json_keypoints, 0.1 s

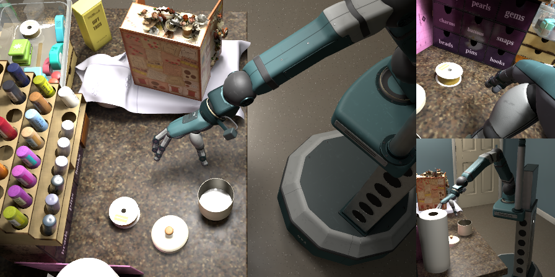R 276 627 99, -24 37 -90, 77 63 6, 96, tips 15 -10 124, 21 103 125, 4 105 125. Camera -120 896 1157, 33 -30 -90, -68 -73 -1
{"arm": {"points": [304.7, 582.5, 206.9, 231.1, 590.4, 96.0, 320.5, 664.0, 102.6], "thumb": [15.1, -9.9, 123.8], "index": [21.1, 103.4, 124.9], "middle": [4.0, 105.4, 125.3]}}

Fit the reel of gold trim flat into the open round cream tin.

{"arm": {"points": [310.8, 632.8, 196.7, 239.2, 641.3, 86.0, 323.0, 712.8, 92.3], "thumb": [15.0, -6.1, 125.2], "index": [21.2, 101.2, 125.9], "middle": [4.0, 102.6, 125.8]}}
